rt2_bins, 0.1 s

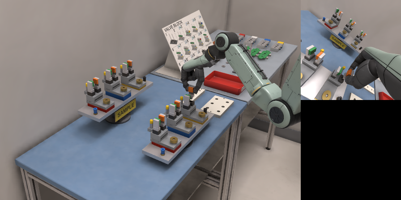R 527 -263 1037, 0 -1 -100, 97 -25 0, 6, tips 19 39 149, 21 74 150, 8 54 75, -13 51 68. Base. Camera 228 1074 1763, 29 -82 -50, -94 -34 0

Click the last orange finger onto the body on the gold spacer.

0 128 128 127 128 128 128 255 128 128 128 128 128 128 128 128 128 128 128 128 128 128 128
